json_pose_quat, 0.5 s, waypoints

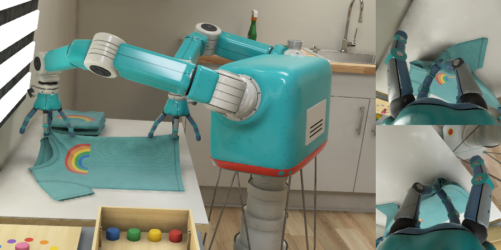R 299 85 831, 1 -1 -100, -54 84 -1, 0, tips 0 -7 120, 75 0 122, 0 6 119, -75 0 122. L 615 315 828, 0 1 -100, 55 -84 -1, 0, tips 0 7 120, 75 0 122, 0 -4 119, -75 0 122. Base. Camera -499 1511 1343, 45 -85 -28, -87 -49 8
{"right": {"position": [0.299, 0.085, 0.831], "rotation": [0.003, -0.284, 0.959, -0.007], "gripper": 0.000, "thumb": [0.000, -0.007, 0.120], "index": [0.075, 0.000, 0.122], "middle": [0.000, 0.006, 0.119], "ring": [-0.075, 0.000, 0.122]}, "left": {"position": [0.615, 0.315, 0.828], "rotation": [0.005, -0.958, -0.285, -0.001], "gripper": 0.000, "thumb": [0.000, 0.007, 0.120], "index": [0.075, 0.000, 0.122], "middle": [0.000, -0.004, 0.119], "ring": [-0.075, 0.000, 0.122]}, "base": [0.000, 0.000, 0.000]}

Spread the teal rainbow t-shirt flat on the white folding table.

{"right": {"position": [0.297, 0.088, 0.853], "rotation": [0.002, -0.283, 0.959, -0.003], "thumb": [0.000, 0.015, 0.102], "index": [0.075, 0.000, 0.121], "middle": [0.000, -0.024, 0.091], "ring": [-0.076, 0.000, 0.122]}, "left": {"position": [0.613, 0.320, 0.850], "rotation": [0.004, -0.960, -0.281, 0.000], "thumb": [0.000, -0.014, 0.104], "middle": [0.000, 0.025, 0.091]}}
